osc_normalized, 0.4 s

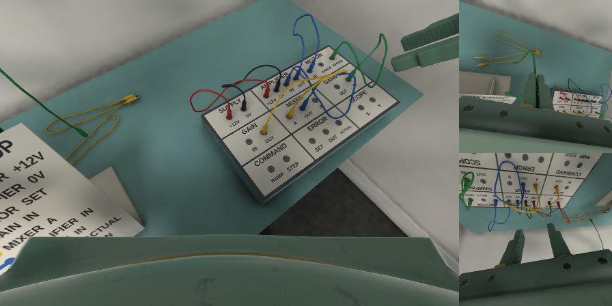R 424 -253 299, 35 50 -79, -83 56 -1, 40. L 376 327 408, 51 6 -86, 52 -81 25, 2. Base. Head 0 66. Camera 177 0 501, 40 0 -91, 0 -100 0

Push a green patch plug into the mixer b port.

[-0.058, 0.016, -0.015, 0.010, 0.000, 0.093, 0.28, -0.001, -0.532, 0.277, -0.052, -0.050, -0.357, 0.99, 0.000, 0.000, 0.000, 0.000, 0.000]
